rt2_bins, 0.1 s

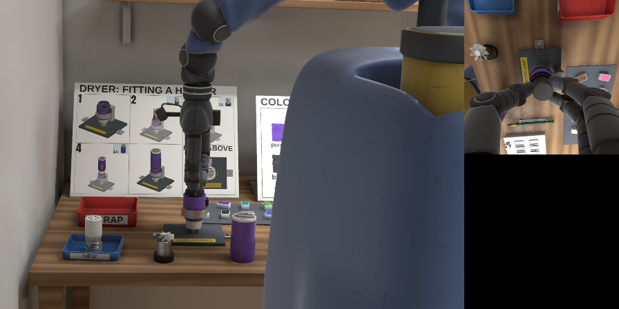R 668 129 129, 2 -1 -100, 93 -38 2, 22, tips 0 -23 175, 15 21 176, -15 22 177. Camera -844 617 584, 91 -34 -24, -34 -94 4

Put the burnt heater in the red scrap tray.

0 128 128 133 128 128 128 243 128 128 128 128 128 128 128 128 128
